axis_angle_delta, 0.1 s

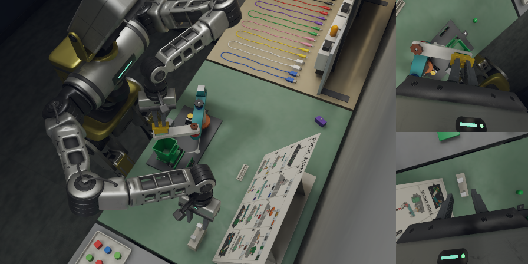R 493 -261 132, 0 -26 -97, -100 -1 0, 42. L 248 -51 222, 4 -20 -98, -81 -57 8, 12. Base. Camera 739 -546 1231, -31 43 -85, 88 48 -7

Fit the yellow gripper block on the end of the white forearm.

right position: 0.0 0.0 0.0
left position: 0.0 0.0 -0.2; rotation: -0.99 -0.04 -0.13 1.3; gripper: 0.0
base: 0.0 0.0 0.0
